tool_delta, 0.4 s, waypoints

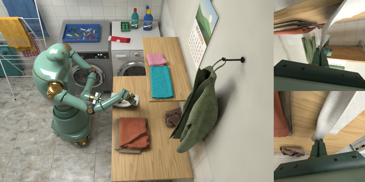R 24 1474 1005, 39 88 27, -58 0 82, 3. L -203 1480 999, 97 3 -24, 24 -34 91, 3. Base. Camera 2450, 3 80 60, 100 -3 0

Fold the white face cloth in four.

R501499500500500500497 L500499500500500500498 B500500500
